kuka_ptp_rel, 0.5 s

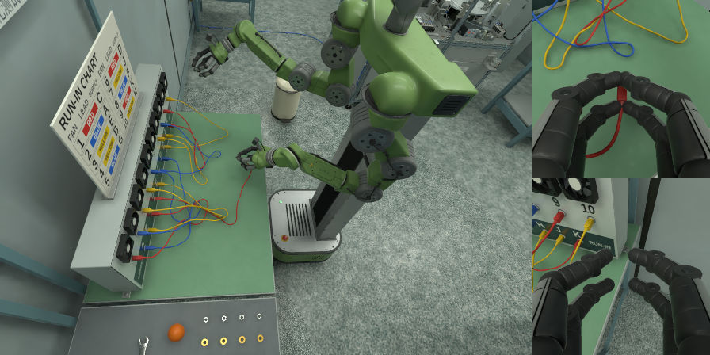R joints 32 -21 96 38 69 -90 68, 619 -345 217, 78 28 -56, 34 -94 0, 15, tips 18 -16 147, 18 15 147, -18 16 146, -18 -16 147. L joints -13 -51 45 118 39 -74 89, 427 43 89, 66 -44 -61, -56 -83 0, 0, tips 18 4 145, 18 -5 145, -18 -7 146, -18 9 147. Torso joints 702. Base. Camera 472 711 941, -13 -55 -82, -99 7 11

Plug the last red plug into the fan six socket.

R: PTP_REL {A1 -0.01, A2 0.05, A3 0.04, A4 0.01, A5 0.01, A6 -0.08, A7 0.10}
R: GRIP(14.9)
L: PTP_REL {A1 -6.06, A2 11.45, A3 19.99, A4 -13.57, A5 -8.37, A6 -22.39, A7 28.61}
